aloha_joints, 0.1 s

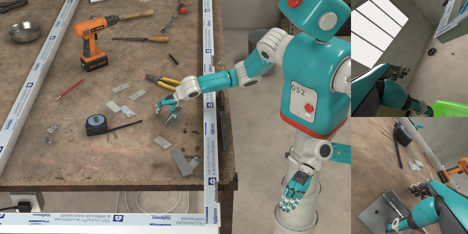R joints -16 32 32 93 8 -59 51, 226 -454 893, 11 -6 -99, 39 -92 9, 61, tips 10 -5 82, 13 66 83, 2 66 83, -8 66 80, -18 64 70. L joints -10 22 -20 134 -18 -67 43, 304 131 962, 34 1 -94, -93 -17 -34, 63, tips 10 8 81, 14 -69 82, 3 -70 83, -8 -70 80, -19 -69 68. Torso joints 463. Camera 1088 584 1970, -51 -59 -63, -73 68 -4
[-0.176, 0.379, -0.348, 2.333, -0.319, -1.174, 0.750, 1.00, 0.010, 0.008, 0.081, 0.014, -0.069, 0.082, 0.003, -0.070, 0.083, -0.008, -0.070, 0.080, -0.019, -0.069, 0.068, -0.284, 0.550, 0.557, 1.619, 0.136, -1.022, 0.891, 0.97, 0.010, -0.005, 0.082, 0.013, 0.066, 0.083, 0.002, 0.066, 0.083, -0.008, 0.066, 0.080, -0.018, 0.064, 0.070, 0.463]

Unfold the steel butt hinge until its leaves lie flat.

[-0.177, 0.380, -0.348, 2.333, -0.320, -1.174, 0.750, 1.00, 0.010, 0.008, 0.081, 0.014, -0.069, 0.082, 0.003, -0.070, 0.083, -0.008, -0.070, 0.080, -0.019, -0.069, 0.068, -0.302, 0.469, 0.563, 1.669, -0.070, -0.915, 0.962, 0.94, 0.010, -0.004, 0.082, 0.013, 0.065, 0.083, 0.002, 0.066, 0.083, -0.008, 0.067, 0.080, -0.018, 0.066, 0.069, 0.463]
